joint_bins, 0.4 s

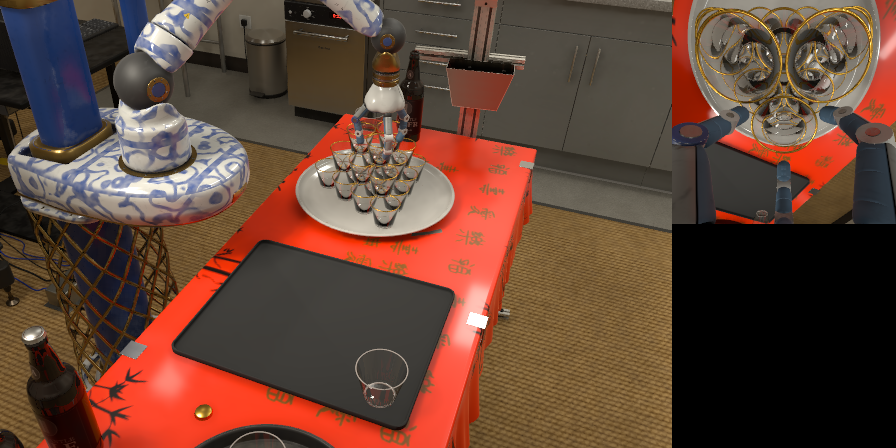R joints -67 46 -39 93 35 53 15, 449 321 187, 0 0 -100, 100 -1 0, 88, tips 0 -52 147, 46 27 147, -45 26 147. Torso joints 576. Base. Camera 822 -900 865, -30 75 -58, 93 38 1

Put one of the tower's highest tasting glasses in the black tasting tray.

129 129 129 128 129 127 127 103 128 136 128 117 122 128 139 122 128 128 128 128 128
